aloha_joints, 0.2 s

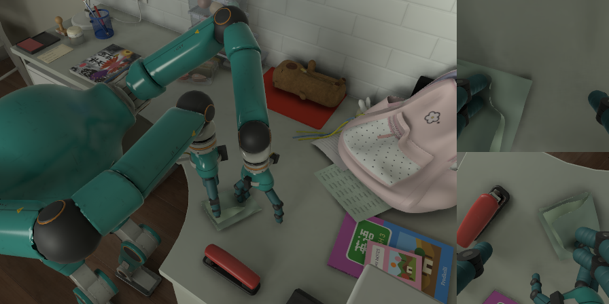R joints 147 24 -76 86 104 -95 -41, 432 134 148, 16 -3 -99, -70 70 -13, 80, tips 0 -49 145, 12 48 146, -12 48 146. L joints -14 139 43 112 -69 58 44, 494 246 26, 13 -2 -99, 98 -14 13, 102, tips 0 64 146, 12 -52 149, -12 -58 147. Torso joints 269. Camera 754 -259 829, -40 56 -73, 82 57 -1
[-0.239, 2.432, 0.759, 1.961, -1.204, 1.016, 0.769, 0.81, 0.000, 0.064, 0.146, 0.012, -0.052, 0.149, -0.012, -0.058, 0.147, 2.573, 0.411, -1.335, 1.495, 1.807, -1.654, -0.709, 0.63, 0.000, -0.049, 0.145, 0.012, 0.048, 0.146, -0.012, 0.048, 0.146, 0.269]

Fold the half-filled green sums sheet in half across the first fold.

[-0.252, 2.429, 0.745, 1.967, -1.244, 0.974, 0.784, 0.70, 0.000, 0.064, 0.146, 0.012, -0.049, 0.149, -0.012, -0.055, 0.149, 2.599, 0.362, -1.331, 1.502, 1.836, -1.660, -0.496, 0.64, 0.000, -0.049, 0.145, 0.012, 0.048, 0.146, -0.012, 0.048, 0.146, 0.268]
